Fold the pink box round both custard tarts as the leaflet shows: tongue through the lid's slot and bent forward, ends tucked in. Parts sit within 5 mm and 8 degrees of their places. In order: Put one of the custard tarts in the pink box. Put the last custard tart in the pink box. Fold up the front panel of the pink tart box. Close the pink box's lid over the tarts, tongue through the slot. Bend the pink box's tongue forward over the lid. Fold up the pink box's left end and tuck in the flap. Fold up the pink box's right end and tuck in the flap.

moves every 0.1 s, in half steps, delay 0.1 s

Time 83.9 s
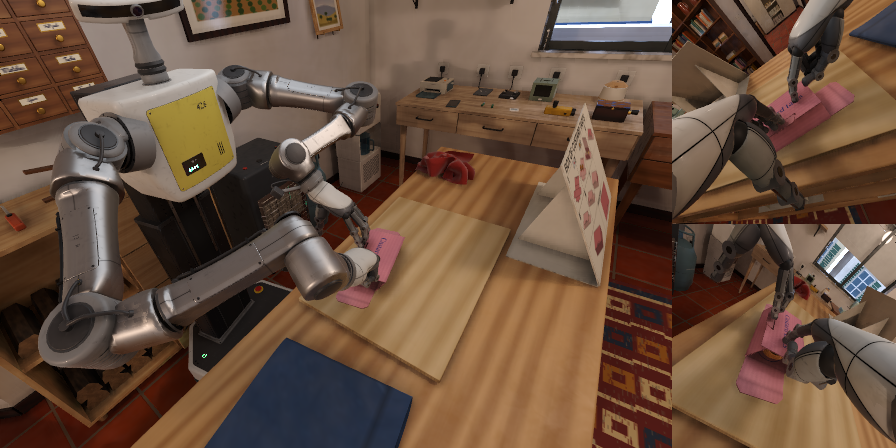C537 R499635366509599513558484580000t527585602i532619631m505544570r489541563e397598321 L489630403502600499409502542104t509510633i525387635m508392637r489386631e510574491

R486498507 L495462508m500503500
R481496509 L499458512m499495499
R481496509 L499464516m498490498
R486500507i500493502 L499474516m498491498
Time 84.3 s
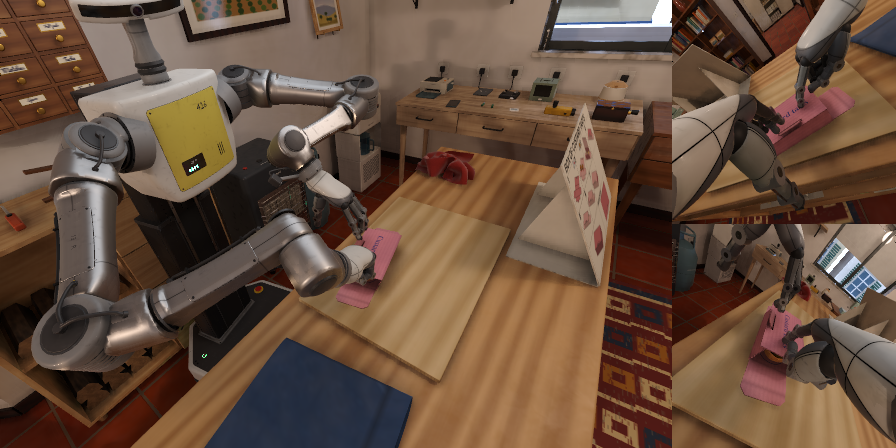C537 R497634366509599513558484580000t527585602i532618631m505544570r489541563e396598320 L489624405500600500410500543102t509510633i525387635m508397637r489386631e511569492

R488502503i499493502 L501482512
Ri499494502 L501492508m500498500
Lm500499500
Ri499495502
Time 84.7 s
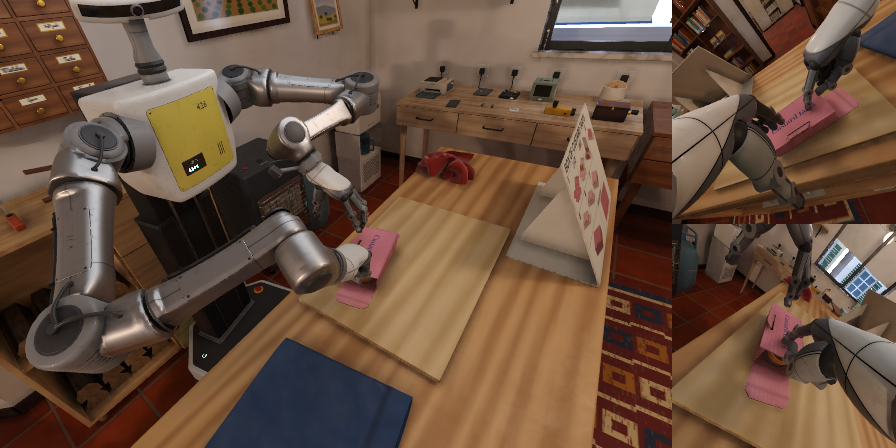C537 R495633367509599512557485580000t527585602i532618632m505544570r489541563e394597319 L489620407500600500410500543104t509510633i525387635m506388635r489386631e512567494

hold
hold
Ri498495501
L498498504
L496498504
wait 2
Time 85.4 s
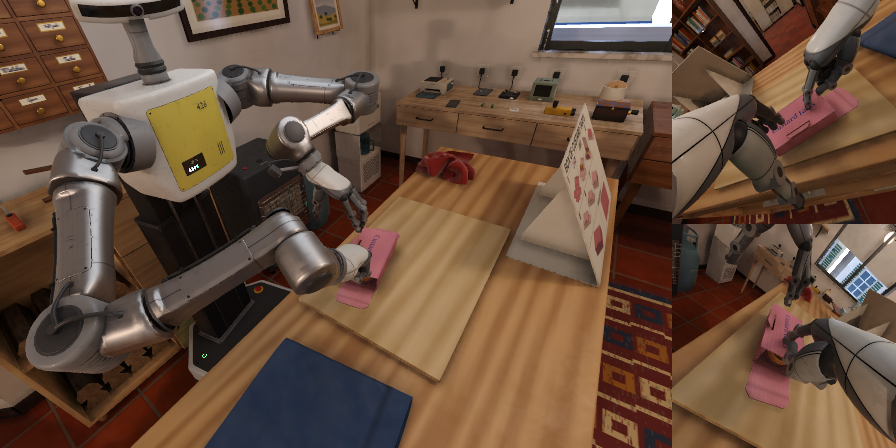C537 R495633367509599512557485581000t527585602i531618631m505544570r489541563e394597319 L489620407500600500410500543104t509510633i525387635m506387635r489386631e512567495

hold
Lm500501500
Li498500500m499516499r499510501
Ri500495502 Li495500500m499543486r498535496
Li493501500m500557461r500564470
Li494501500m501543450r501555444
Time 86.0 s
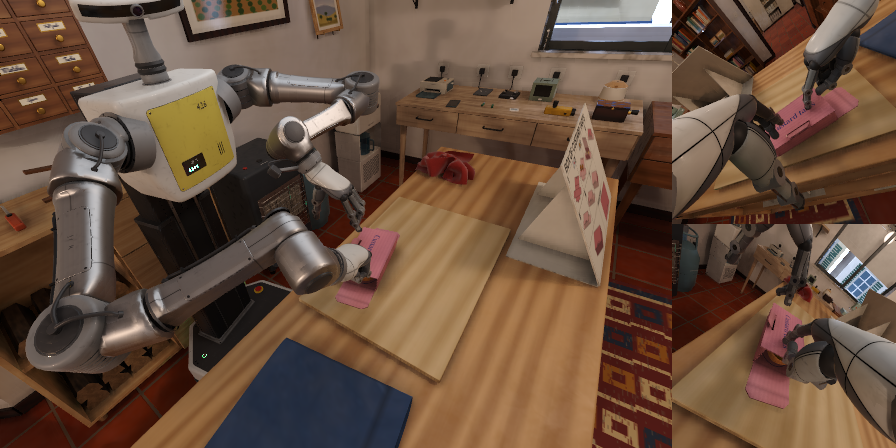C537 R495633367509599512557485581000t527585602i531618631m505544570r489541563e394597319 L489620407500600500410500543089t509510633i521387635m505422627r487414629e512567494

Ri500496502 Lm502519463r503528452
hold
Lr501501493
Lr500499495
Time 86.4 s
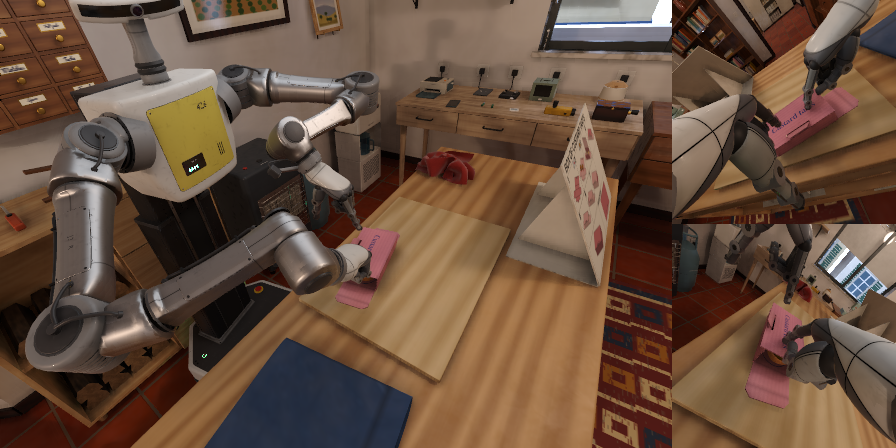C537 R495633367509599512557485581000t527585602i531618632m505544570r489541563e394597319 L488620407500600500410500543074t509510633i516388634m507453582r489457576e512567494

R498504502 L504498504498510500500t501494501i500503501
R496504502i499496501 L509496509496524498500t502490501i500507501
R496504504 L517496515496536498500t502489501i500509501
R494506504 L525500518496540500500t502490500i500510500e507490577
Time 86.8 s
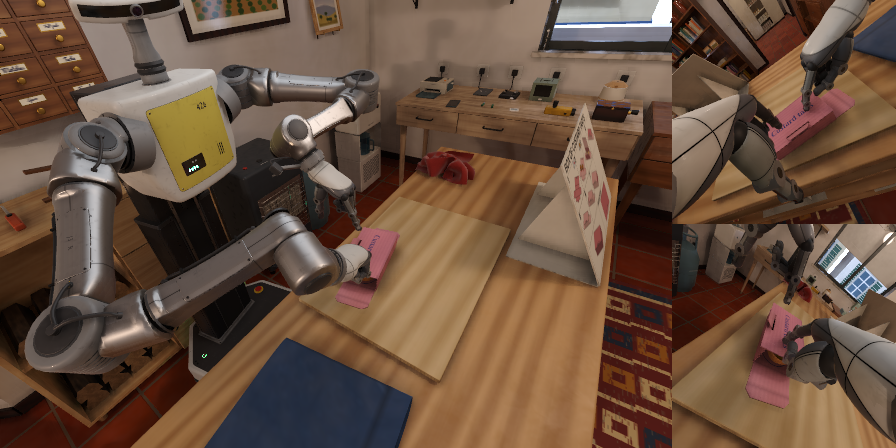C537 R495633367509599513557485581000t527585602i531618631m505544570r489541563e394598319 L490620408501600499415502552062t510502634i516394636m507453581r489456571e512567498

R494506504 L531502520494540500500t502490497i500509500e503492580
R494506502 L537506522494540500500t502490493i500510496e499496584
R496506502i501496501 L541506523494540500500t503490491i500510493e496496588
L543508523494540500500t503490491i500510490e493494580
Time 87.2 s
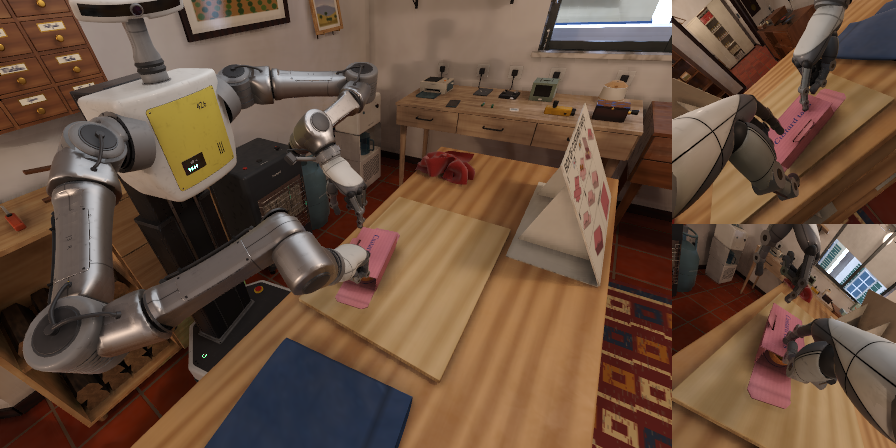C537 R495633368509599513557484580000t527585602i530619631m505544570r489541563e394598319 L497620411501600496434504575041t513488629i517408633m507453581r489456571e513565514

R496506502 L543508523492540499500t502490495i500509492e491492572
Ri500496502 L541510521492540499500t502491497i501509495
Ri500496502 L537516520494540500500t501494499i501509498
L539512519494540500500i501510500
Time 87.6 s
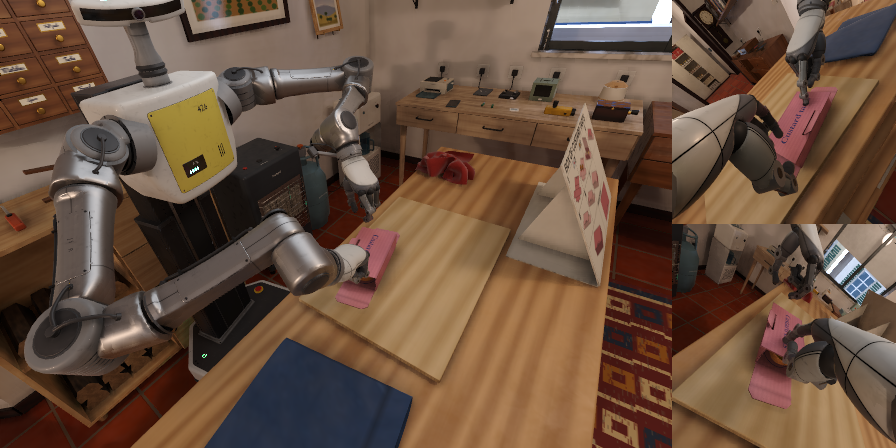C537 R494634368509599513557484580000t527585602i531619631m505544570r489541563e393599319 L505623415500600492458507590023t515476622i517421624m507453581r489456571e511563528

L537516520494540500500t500498500i501510500
L537518522494540500500t500497500i500505500
L534520524494540500500t501494500i501505500e498446504
L535522522494540500500t500496500i500503500e501428482
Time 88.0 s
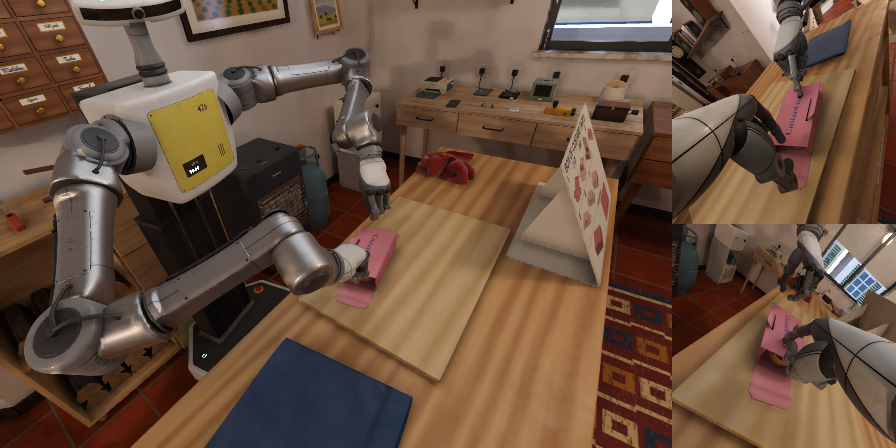C537 R494634368509599513557484580000t527585602i531618631m505544570r489541563e393599319 L512626419498599489482510598015t516473622i518431624m507453581r489456571e509558535

L535522520496538498500t500496500e502430468
L535526516496536498500t501496500i500501500e504474472
Ri499497501 L529522512496534498500t501496500e505526488
L519526509496538500500i501504499m500500499e506566494
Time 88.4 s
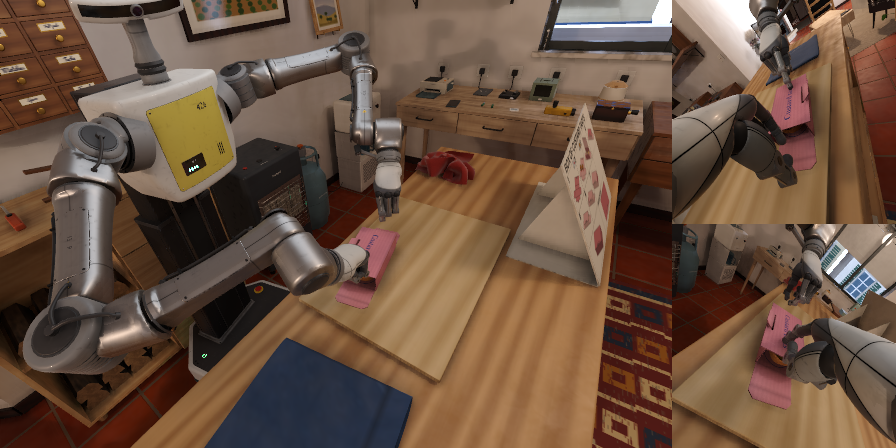C537 R494634368509599513557484580000t527585602i532619631m505544570r489541563e393598319 L520632423496599486512515598007t517467622i518434624m507453581r489456571e510547532

L515532509496540500500t500501500i500501500
L510528505496538500500t500500501i500499500
L506526504498530498500
L500520502500518498500t500499500m500500501
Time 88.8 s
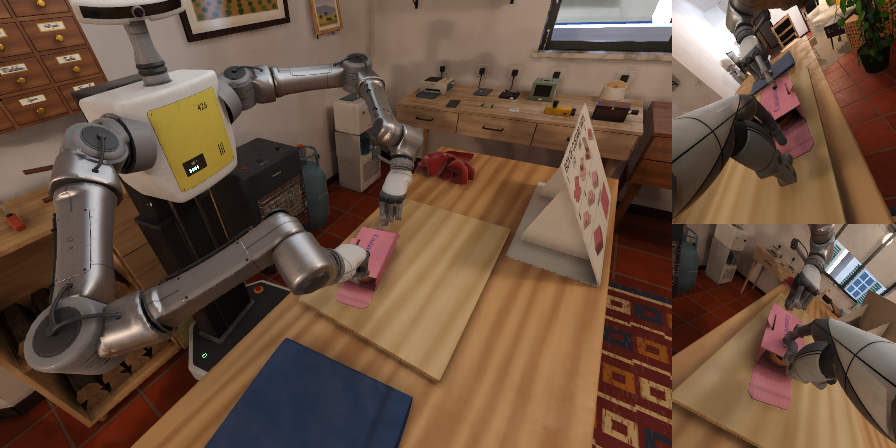C537 R494634368509599513557484580000t527585602i531619631m505544570r489541563e393598319 L523637424493598484535517592006t517466622i519435624m507453580r489456571e511561531

L498512502500506500500
L498506502
Ri500496502
hold
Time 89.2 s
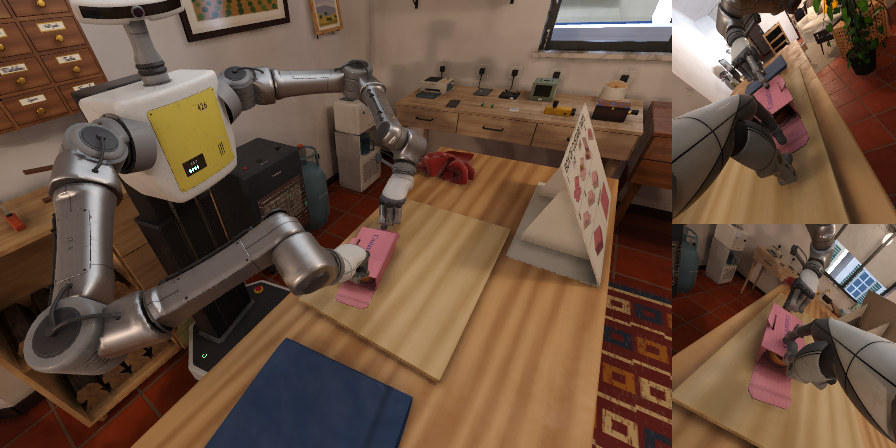C537 R494634368509599513557484580000t527585602i531619631m505544570r489541563e393598319 L523641424492598484542518589005t517465622i519434624m507453581r489456571e511565530

hold
R496510502 L500510498500502500500
R496512502 L498522494
R496514502 L495518488
R494514502i501496501 L491504481
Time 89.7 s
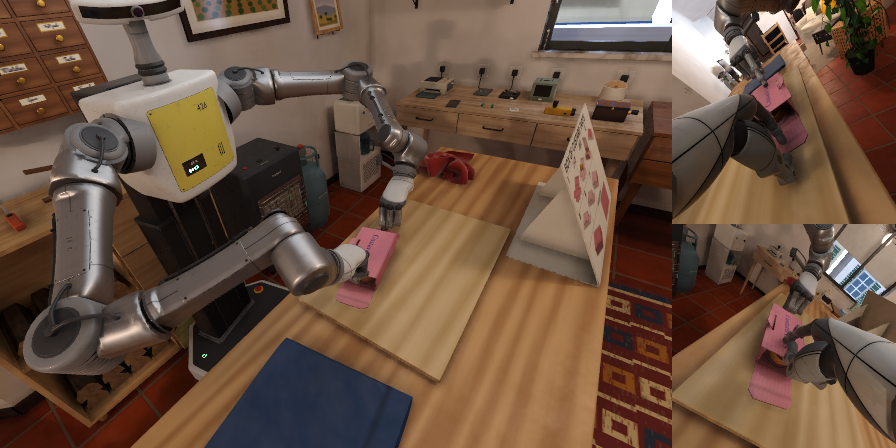C537 R494634368510599513557484580000t527585602i531619631m505544570r489541563e393598319 L523642424492598484543518589005t517465622i519434624m507453581r489456571e511567529

L491498485
Ri501494502 L494496496t500500501
hold
Lt501497500
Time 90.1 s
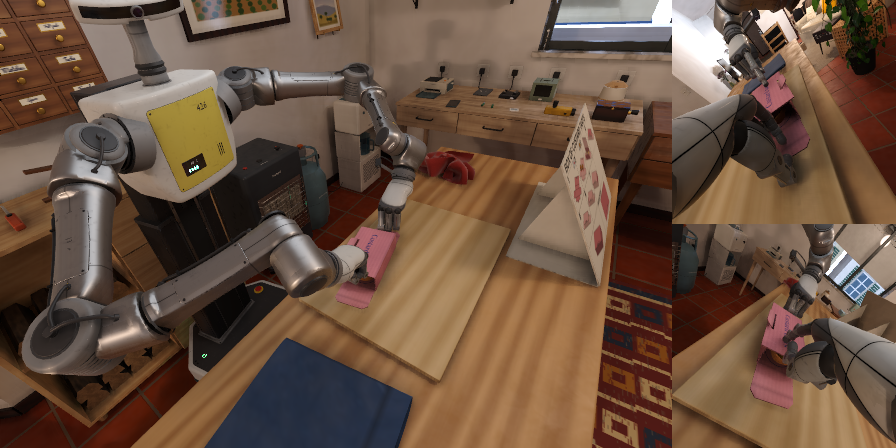C537 R494634368510599514557483580000t527585602i532621630m505544570r489541563e392599319 L522643421492598485543517589007t517467622i519434624m507453581r489456571e511567527

Ri499493503
Lt501496499
R498512502
R500514502i499492503 L496500498
R500516502i498492503 L494500498t501495499
R500516502 L494498498500498500500
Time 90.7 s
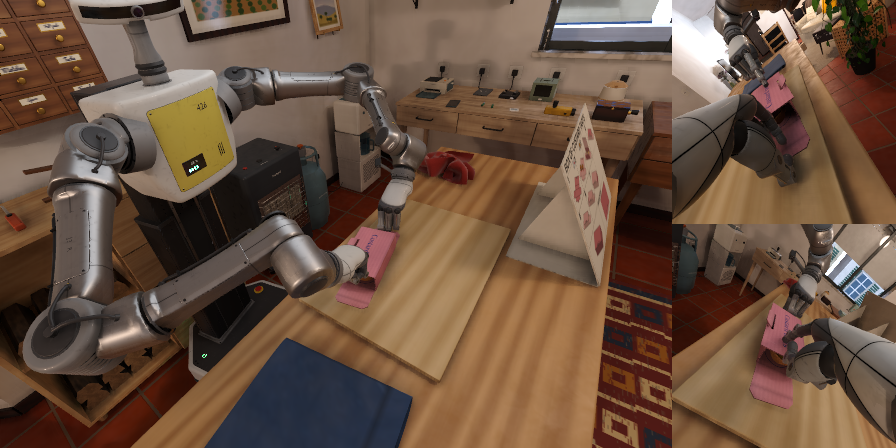C537 R494634368510598514557482580000t527585602i532620631m505544570r489541563e393599319 L522643421492598484543518589007t517467623i519434624m507453581r489456571e511567527

R500518502 L494496498
Ri499492503 L494494498t501493498
L496490498e503492492
Ri500491503 L496486496t502492497
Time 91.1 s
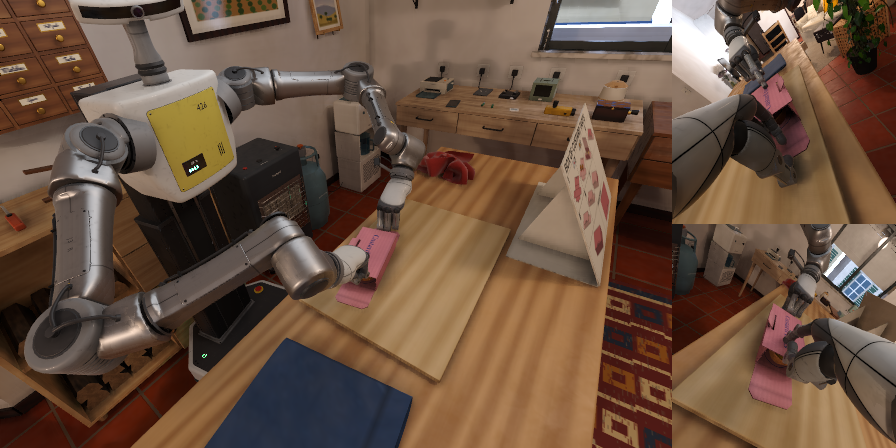C537 R495634368511598515557482580000t527585602i531620631m505544570r489541563e393599319 L522642421492598484542517589008t517467623i519434624m507453581r489456571e511567527

L496482494t502491497
L495476490
L491472487t502491497
L489472481t502490497
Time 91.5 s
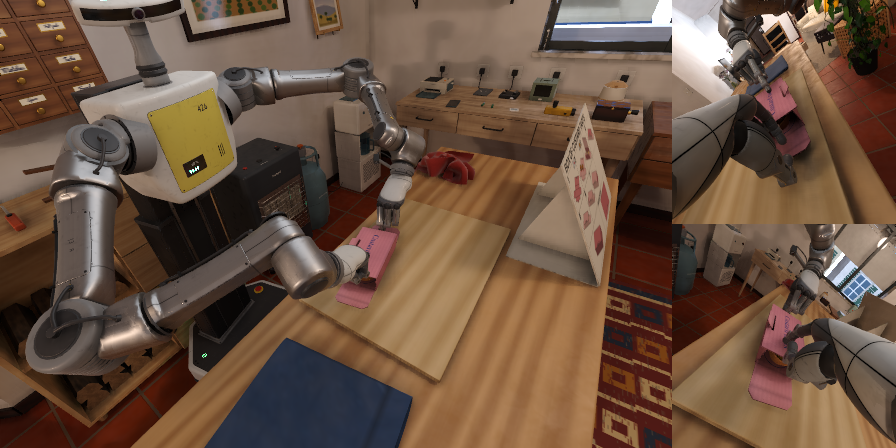C537 R495634368511598515557482580000t527585602i530619631m505544570r489541563e393600319 L521638421492598484542517589008t517467623i519434624m507453581r489456571e511564527

L487474477
L484476475t502490497
L483480479t502490498
L496476504
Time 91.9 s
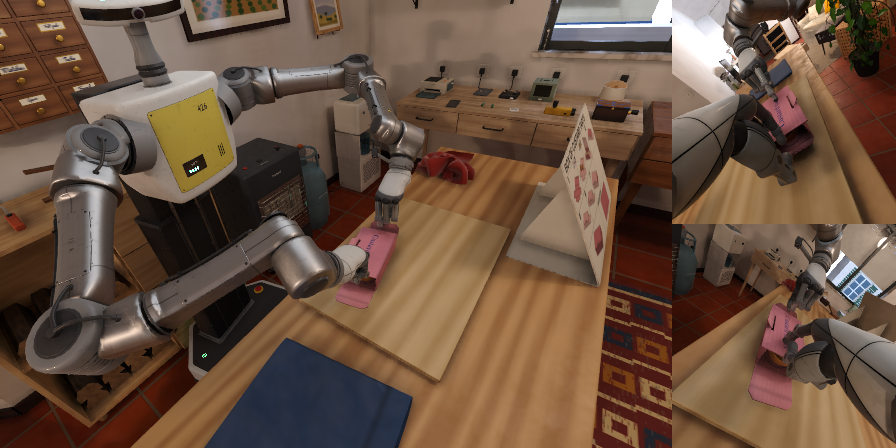C537 R495634368511598515557482580000t527585602i531619631m505544570r489541563e393600319 L520632417493598484542517589004t517464621i519434624m507453581r489456571e512560526

Ri500492503 L510472533e496486526
L525482554t499504502e494492538
Ri500490504 L528500558t499507502e494504536
Ri500489504 L519508539t499507502
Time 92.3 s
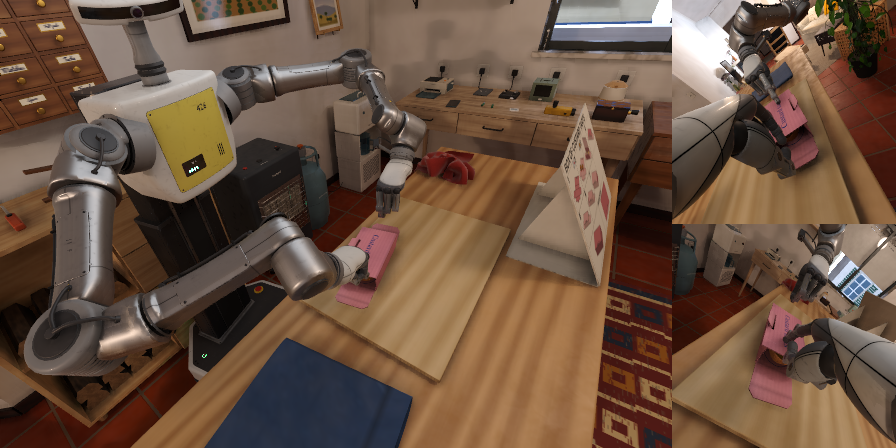C537 R494634368511598515557482580000t527585602i531620630m505544570r489541563e393600319 L522629424493598484542517589000t518459621i519434624m507453581r489456571e511557530

hold
hold
hold
Ri499490503
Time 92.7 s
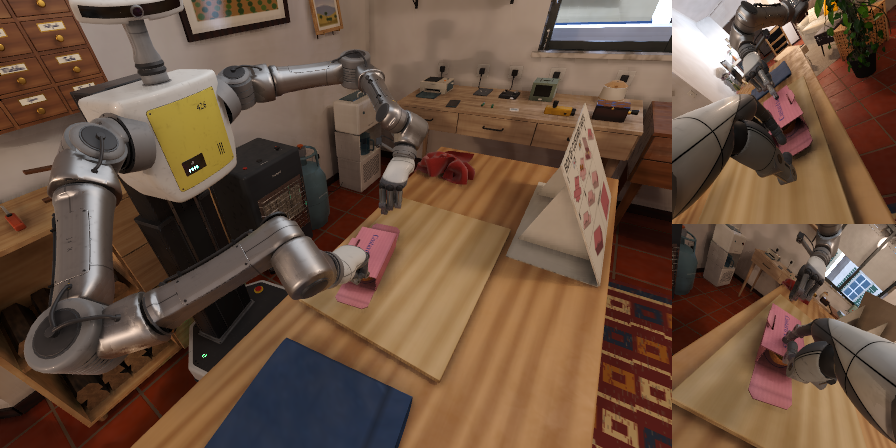C537 R495634368511598515557482580000t527585602i532619631m505544570r489541563e393599319 L524629427492598484542518589005t517464622i519434624m507453581r489456571e510558533

L500500502
Lt499504503i499495505
Lt496516510i497481511
Ri499489503 Lt493532512i497465511
Lt493537507i499463504
Lt495529500
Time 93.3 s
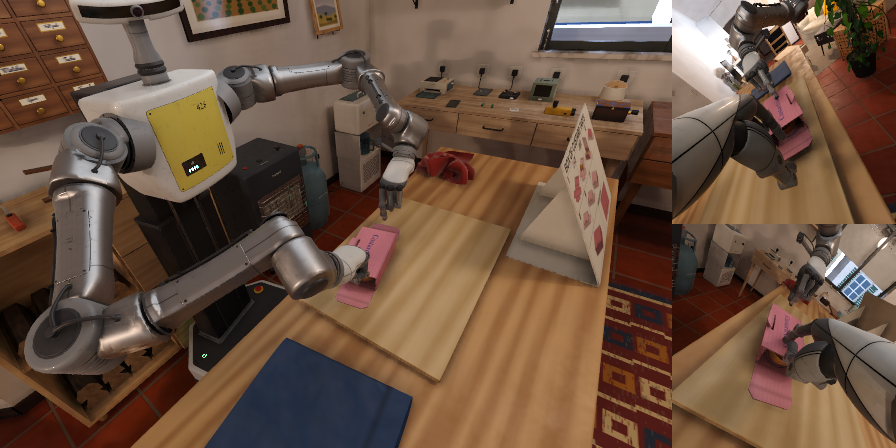C537 R495634368511598515557482580000t527585602i531619630m505544570r489541563e393599319 L524630427492598484542518589033t513481633i516412636m507453581r489456571e510558534

Ri499488504 Li501491498
hold
Ri499487504
L500498502500498500500t500498501i500505501
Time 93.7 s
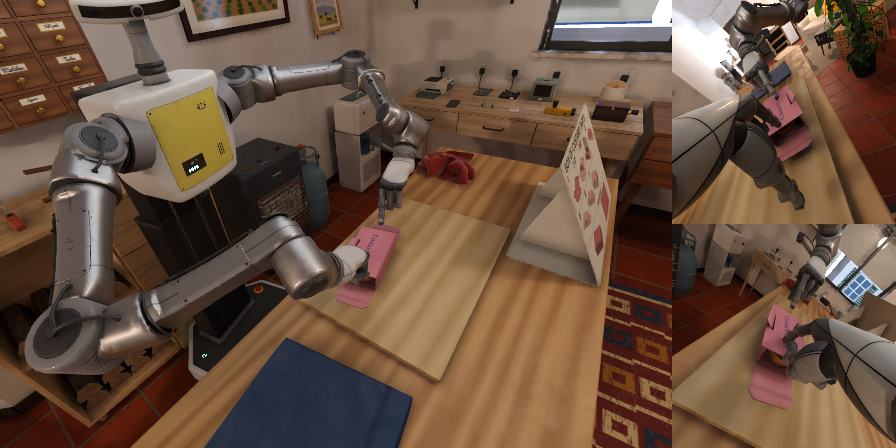C537 R495634368511598515557482580000t527585602i531619630m505544570r489541563e393599319 L524629427492598484542518589073t509510633i516388634m507453581r489456571e510558534

R496514502i498487505 L500498502498486500500t501494501i500509501
R496512502 L502496504496472500500t501491501i500510501
L498496504494464500500t502491500i500510500
R498510502 L496498504492462499500i500510500e493454516
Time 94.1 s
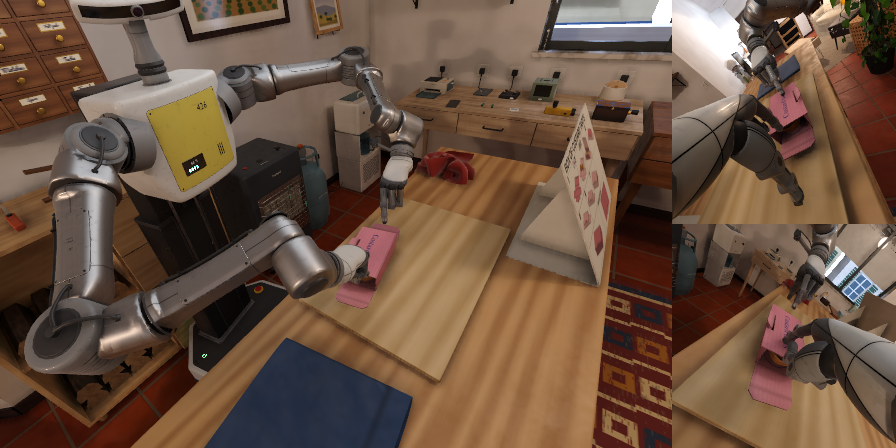C537 R494634368510598515557482580000t527585602i531618631m505544570r489541563e393599319 L524629427494598482530519594061t510503634i516399636m507453581r489456571e509556536

L494500500494468500500i500510500e496450502
L496502498496474498500t501497499i500510500e499456492
R496514498i500490503 L500504496496478498500t501494500i500510500e498476494
L488504493494482500500t502491500i500505500e500514506
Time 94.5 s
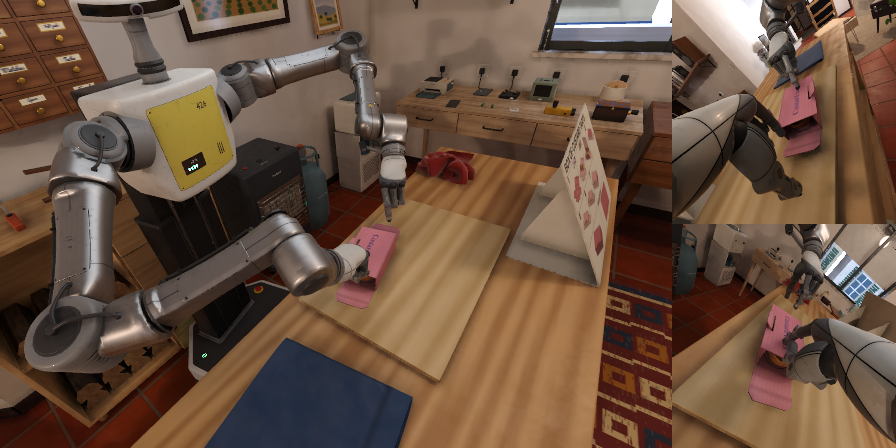C537 R495634368510598514557482580000t527585602i531617632m505544570r489541563e393599320 L524629427499598478509522597048t511497634i516413636m507453581r489456571e508546538

L481506491494478502500t502490500i500505500
L486506493494470502500t502490500i500504500
Ri499490503 L496510500492464499500t502490500
L498508498490462497500t500494500i501509499m500500499
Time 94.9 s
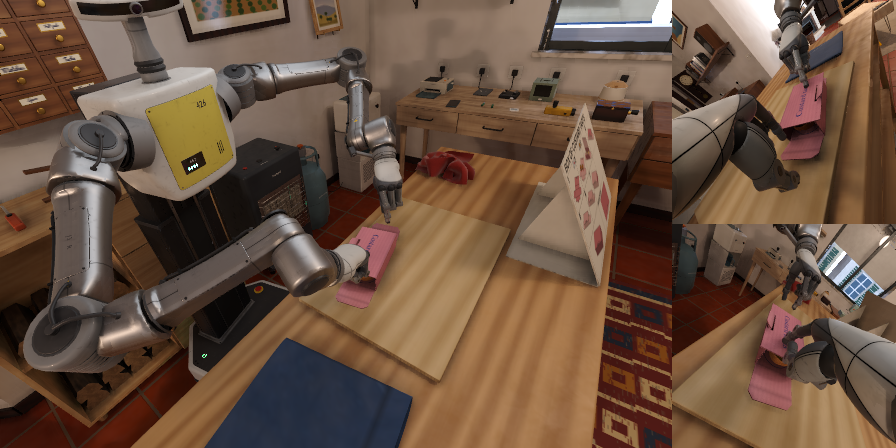C537 R495634368510598514557483580000t527585602i531618632m505544570r489541563e393598320 L522630425503597475491525596032t513484634i516419636m507453581r489456571e507559544

L498510496492460497500t500503500i500500499
L498510496492460499500t500502500i500498500
Ri499491502 L500506500494470500500t500498500
L502504502496480500500t501489499i501509499r500500499
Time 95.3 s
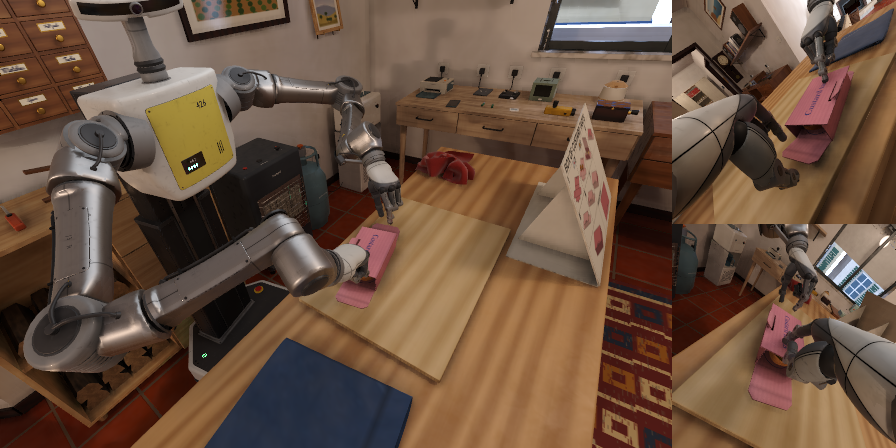C537 R495634368510598514557482580000t527585602i531618631m505544570r489541563e393598320 L522632424510595472467530589030t513483634i517420635m507453580r489456571e502582549

Lt500499500i499500500m500500501r500501500
Ri499490503 Lt500500501i499497500
Lt499502501r500500501
Ri499489504
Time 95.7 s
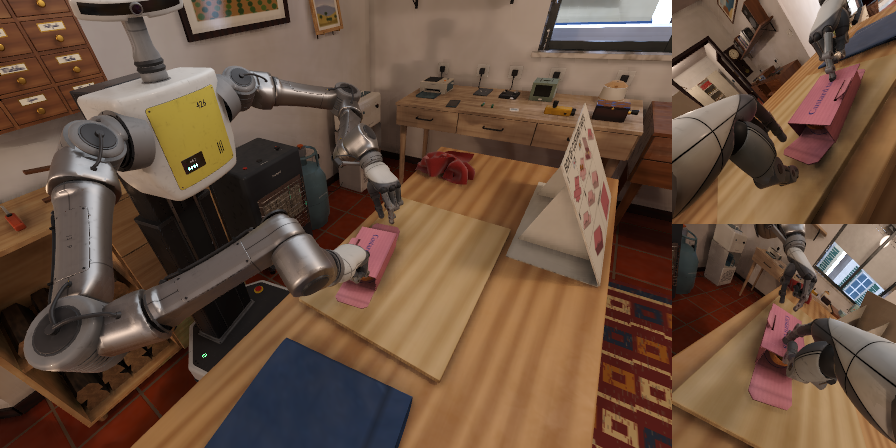C537 R495634368510598514557483580000t527585602i531618631m505544570r489541563e393598320 L522632424512595471461531587026t514479634i516421635m507453581r489457571e500587549

L498500502
Lt500500499
Ri499490503 L500510500498496498500
L500528498494490498500
L500536496496482498500
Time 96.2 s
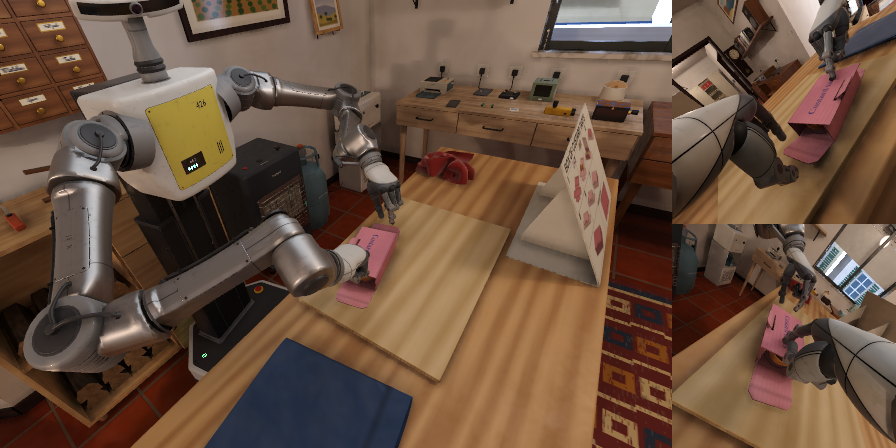C537 R494634368510598514557483580000t527585602i531618631m505544570r489541563e393598320 L522633424513595471461531586026t514479634i516420635m507453581r489456572e499588549

L502526494502476500500
L503512492508474505500e508522468
Ri499491503 L503504492510474507500
L503502490513476509500
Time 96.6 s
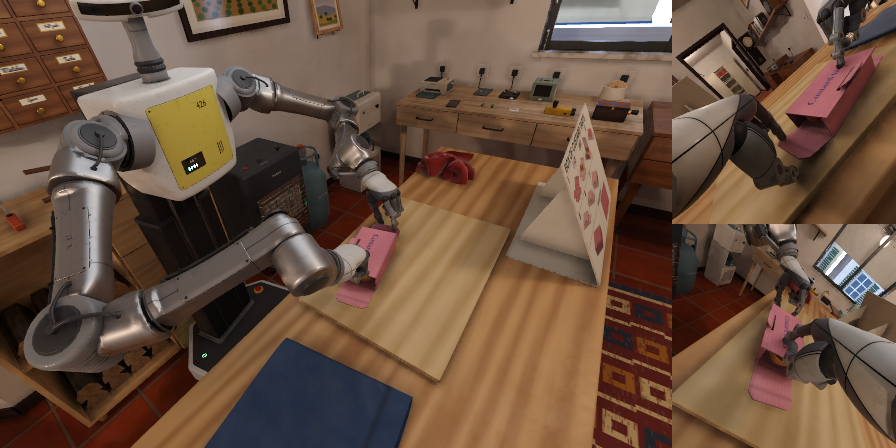C537 R495634368510598514557483580000t527585602i531618631m505544570r489541563e393599320 L523638423516595474448531580027t514479634i516420635m507453581r489456572e497598546

L503502490519480513500
L503500490523484518500
L503498490525486520500
Ri499490504 L503498488523486520500
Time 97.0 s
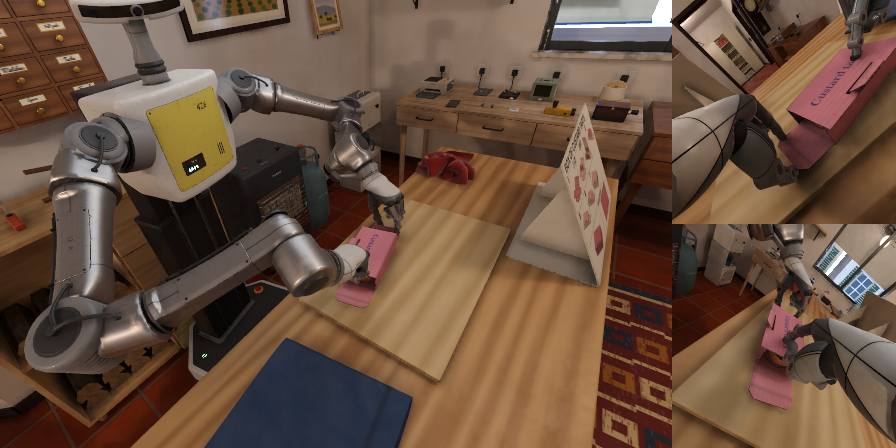C537 R495634368510598514557483580000t527585602i531619631m505544570r489541563e393599319 L523639422510599487434516574027t514479634i516420635m507453581r489456572e502596537

L501498488521490517500t500496500i500502500m500500499r500500499
L499496488519492517500t501491499i501506499m500500497r500500498
Ri499491503 L499496490517492517500t501487498i501511498m500500496r500500497
L497498488517492519500t501486498m500500496r500500497
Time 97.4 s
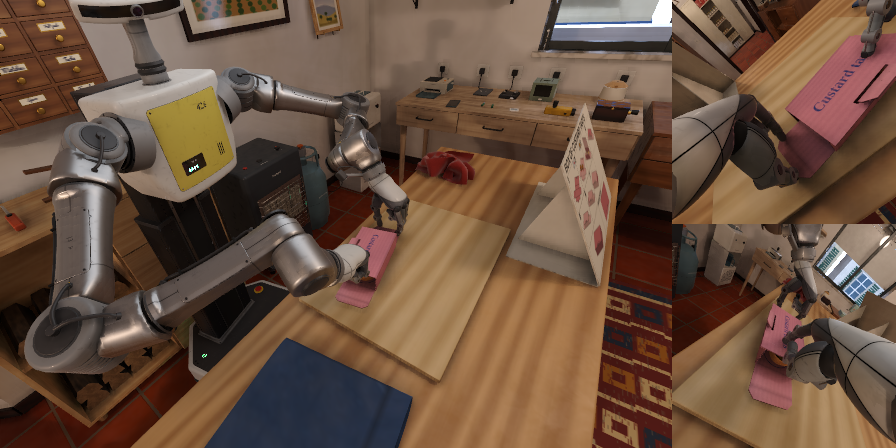C537 R495634368510598514557483580000t527585602i531618631m505544570r489541563e393599319 L524639421499600501428498570028t513481634i516420635m507453580r489456571e507590527

L495500486517492519500t501487498m500500497r500500497
L493502482511492513500t501490499i500500501m500500497r500500497
L491504481500494500500t501494499i500496501m500500497r500500497
Ri500492502 L491506485489496487500t500500501i499491501m499500506r500500505
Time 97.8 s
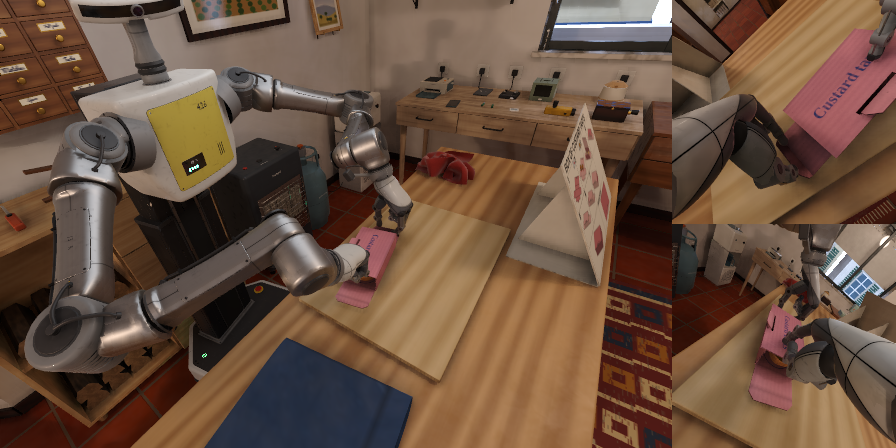C537 R495634368510598514557483580000t527585602i531618632m505544570r489541563e393599319 L523639419485598513426480564020t514478634i517430634m507453574r489456567e509586519

L491510491479496477500t500501500i499492501e487532519
L490512497476490472500
L492506501478484472500
L492502505481476479500t500498500
